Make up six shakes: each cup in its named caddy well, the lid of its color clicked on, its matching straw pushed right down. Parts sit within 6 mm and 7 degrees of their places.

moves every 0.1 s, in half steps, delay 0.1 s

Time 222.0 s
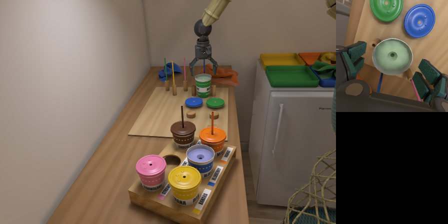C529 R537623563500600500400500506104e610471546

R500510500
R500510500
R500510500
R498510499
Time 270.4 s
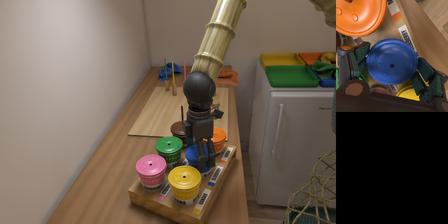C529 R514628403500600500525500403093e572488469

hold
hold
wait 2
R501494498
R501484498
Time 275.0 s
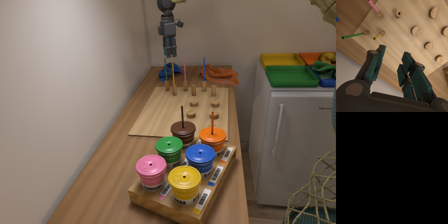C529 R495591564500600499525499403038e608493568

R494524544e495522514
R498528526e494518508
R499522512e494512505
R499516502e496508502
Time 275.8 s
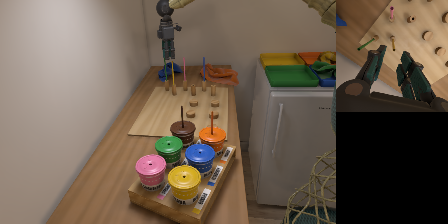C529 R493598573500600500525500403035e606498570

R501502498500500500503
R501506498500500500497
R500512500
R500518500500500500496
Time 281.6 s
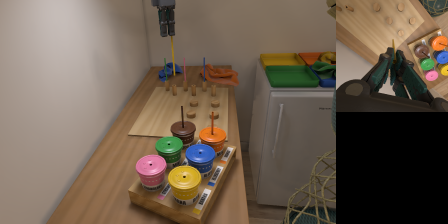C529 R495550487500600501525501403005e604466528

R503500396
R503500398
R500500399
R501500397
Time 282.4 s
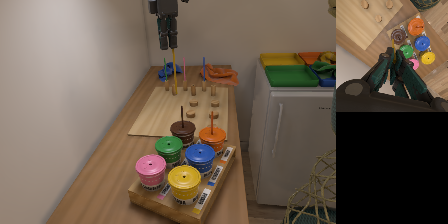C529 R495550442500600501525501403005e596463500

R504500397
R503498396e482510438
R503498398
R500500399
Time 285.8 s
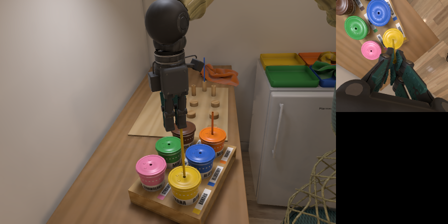C529 R496580377500600500525500403005e575486460

R501506498
R500506500
R502506501
R502508501
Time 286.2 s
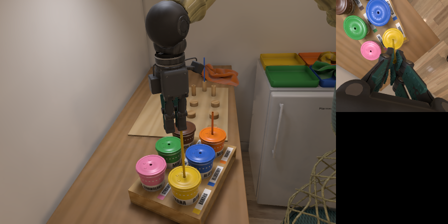C529 R496581377500600500525500403005e575486460

R500508500
R501510498
R501510498
R501510498
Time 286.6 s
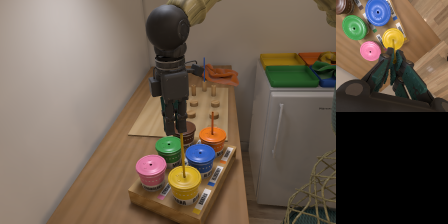C529 R496583377500600500525500403005e575487459

R500510500e492508507
R500512500e492508507
R500512500e496504502
R502512501e498504499
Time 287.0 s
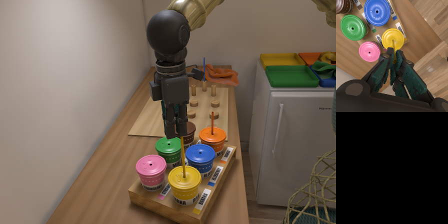C529 R496585377500600500525500403005e574488460

R502510501
R500510500
R500510500
R500512500
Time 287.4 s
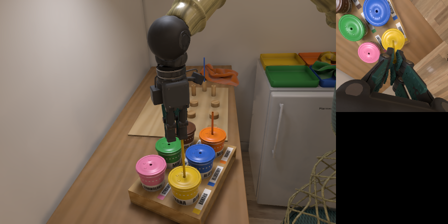C529 R496588377500600500525500403005e573489460

R500510500
R500510500
R500510500
R500512500
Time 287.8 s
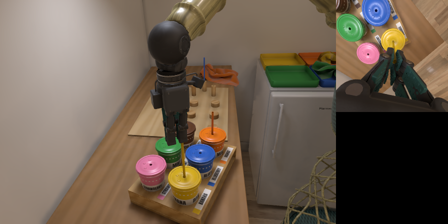C529 R496591377500600500525500403005e572490459

R500512500
R500512500
R501510498
R501510498
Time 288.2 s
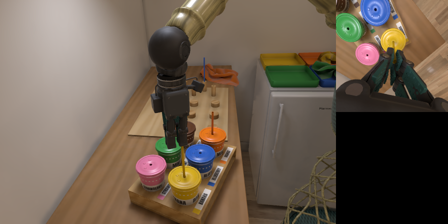C529 R496593377500600500525500403005e572491459

R502510501
R502512501
R500512500
R500512500
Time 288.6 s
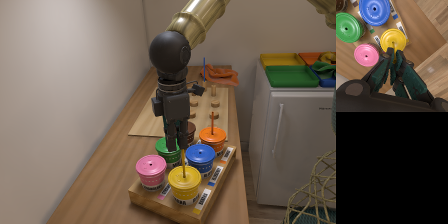C529 R496596377500600500525500403005e571492458

R500510500
R500510500e492508507
R500510500e487512513
R500512500e487514513
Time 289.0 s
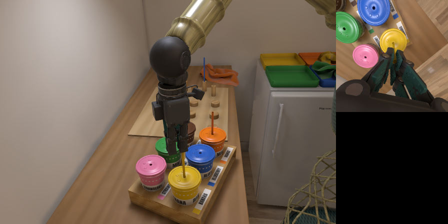C529 R496598377500600500525500403005e570493460

R500512500e487516513
R500512500e490514510
R500510500
R502510501
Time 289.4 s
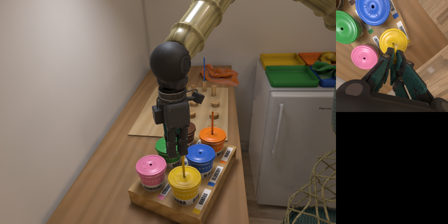C529 R496601377500600500525500403005e568496461

R501510498
R500512500
R500512500
R502510501
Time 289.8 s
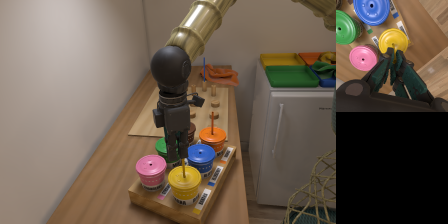C529 R496603377500600500525500403005e567497461

R502510501
R500510500
R500512500
R500510500
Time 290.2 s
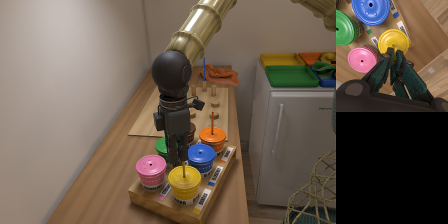C529 R496606377500600500525500403005e567498461

R501510498
R500510500
R500512500
R500512500
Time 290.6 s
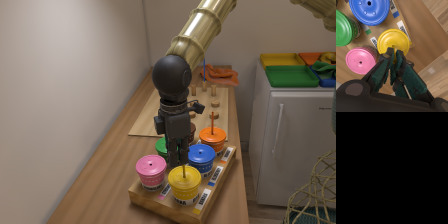C529 R496608377500600500525500403005e566499460

R500510500
R500500500
hold
hold
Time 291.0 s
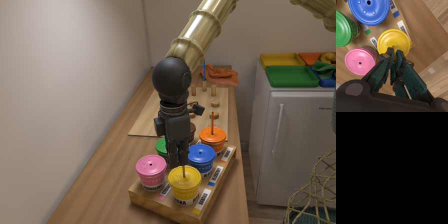C529 R496609377500600500525500403005e566499460

hold
hold
hold
R500500500500500500528
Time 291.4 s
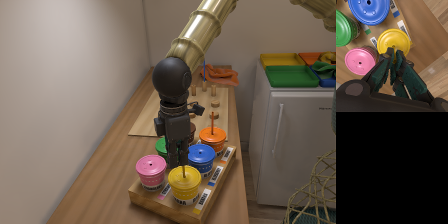C529 R496609377500600500525500403005e566499460

hold
hold
hold
hold
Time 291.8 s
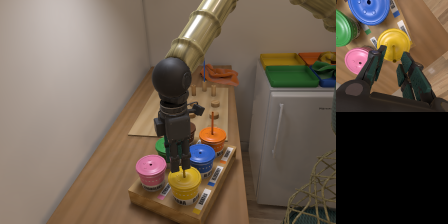C529 R496609377500600500525500403034e566499460

hold
R500492500
R500484500
R501472498
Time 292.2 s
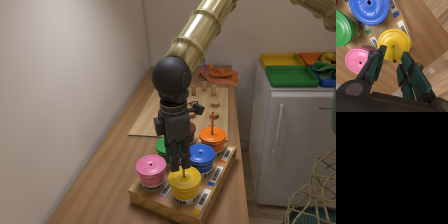C529 R496607377500600500525500403034e567498460

R502460501
R500446510
R502440524
R504444551e514466551
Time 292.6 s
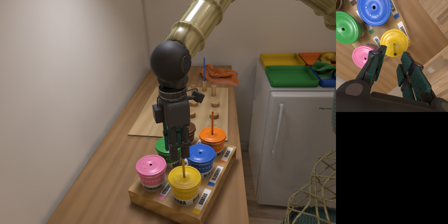C529 R496597380499600500525500403034e570492463

R505456575
R506474593
R508490597
R508498597e513480578
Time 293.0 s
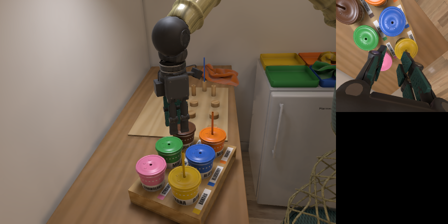C529 R498590398499600500525500403034e574485478

R507500599e513484581
R506500601
R507498599
R507498599e519488573
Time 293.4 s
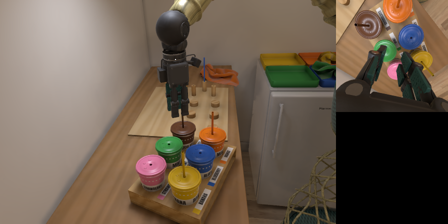C529 R499590420499600500525500403034e577481496

R507500599e520492576
R506500601e522494573
R506500601e523494571
R507498599
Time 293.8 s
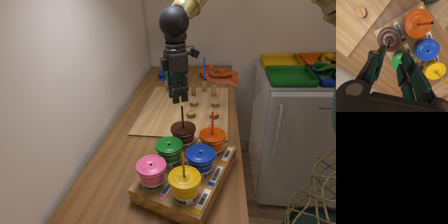C529 R500590442499600500525500403034e582479512

R507498599
R507500599e528500568
R507500599e528504568
R505500598e530504566
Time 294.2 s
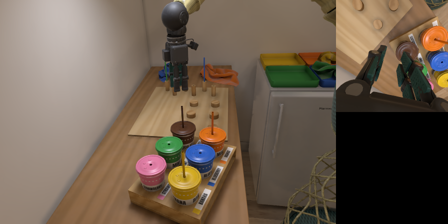C529 R502590464500600500525500403034e589479528

R507500599e531504565
R507500599e532506563
R507500599e533508561
R507500602e533510559
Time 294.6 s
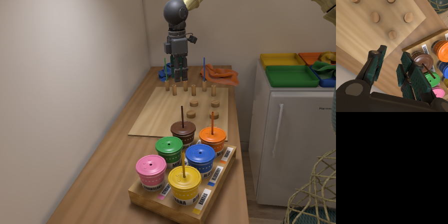C529 R503590486499600500525500403034e596480542

R507500599e534510557
R507500599e534512554
R506500596e534514551
R507500599e535514550
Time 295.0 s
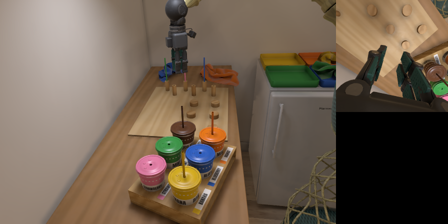C529 R505591508500600500525500403034e604483555

R507500599e535516550
R507500599e534516547
R506500596e531518545
R506498596e531518542
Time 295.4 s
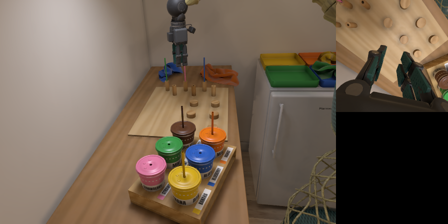C529 R506590530500600500525500403034e612487566

R507500599e532520540
R507498599e531520539
R508498597e530520536
R506498596e527520534
